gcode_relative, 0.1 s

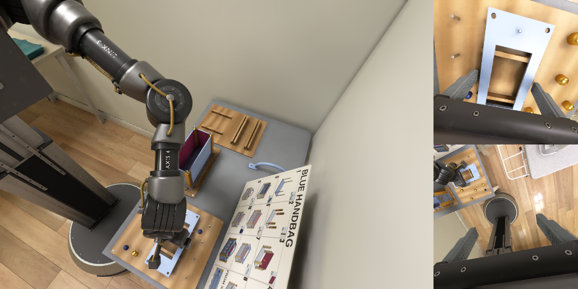R 337 -154 516, 0 0 -100, 0 -100 0, 110. L 503 94 24, 0 0 -100, -99 -12 0, 101. Camera 676 56 735, -29 50 -82, 85 53 2

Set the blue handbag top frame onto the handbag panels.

T2 G91 G1 X0.0 Y0.0 Z0.0 A0.0 B0.0 C0.0 S61.3
